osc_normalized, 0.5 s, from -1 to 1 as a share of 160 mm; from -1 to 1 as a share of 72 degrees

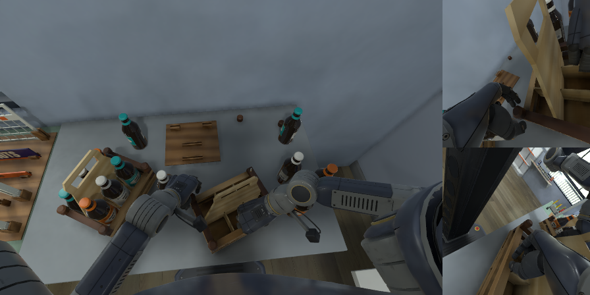R 210 -104 87, 10 5 -99, -36 93 1, 0, tips 15 36 125, 16 57 126, 6 44 74, -9 40 67, -21 39 59. L 306 67 110, 0 0 -100, -89 45 0, 38, tips 15 -20 124, 24 -73 126, 7 -73 126, -10 -40 66, -21 -39 60. Base. Head -6 60. Camera 96 -7 774, 50 -5 -87, -10 -99 0

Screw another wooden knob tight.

[-0.002, -0.002, 0.000, 0.000, 0.000, 0.000, 0.95, -0.006, 0.002, 0.000, -0.003, 0.007, 0.000, 0.000, 0.000, 0.000, 0.000, 0.000, 0.000, 0.000, 0.000, 0.000, 0.002, -0.001, 0.005, -0.002, 0.003, 0.015, 0.42, 0.000, -0.033, 0.000, 0.000, 0.040, 0.000, 0.000, 0.037, 0.000, 0.000, 0.000, 0.000, 0.000, 0.000, 0.000, 0.000, 0.000, 0.000, 0.000, 0.000]
